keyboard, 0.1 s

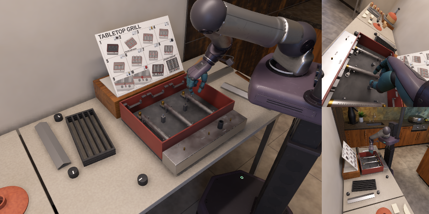R 160 645 898, 0 100 -1, -92 0 -39, 10, tips 15 29 124, 15 65 125, 6 44 74, -10 40 66, -22 39 60. Base. Camera 833, 0 64 77, 100 -1 0

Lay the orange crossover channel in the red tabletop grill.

> d7 f1 w8 e3
